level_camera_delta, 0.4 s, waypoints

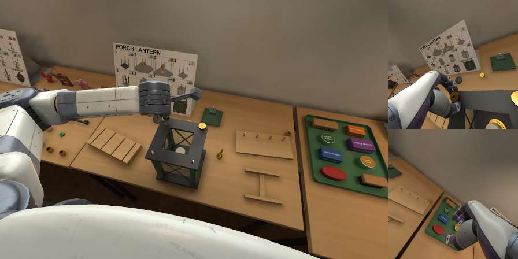R 482 347 187, 0 100 0, 26 0 97, 22, tips 15 21 124, 15 73 125, 6 43 74, -10 40 66, -21 40 59. L -100 469 376, 1 100 0, 28 -1 -96, 24, tips 15 -28 125, 24 -66 125, 7 -66 125, -10 -41 66, -22 -39 60. Base. Head 14 55. Camera 1454, 0 82 57, 100 0 0

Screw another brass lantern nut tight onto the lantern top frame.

R501500500500500500499t500500500i500500500m500501500r500500499l500500500 L500500500500564501480t501484495i499507498m500507497r500500497l501500497 B500500500
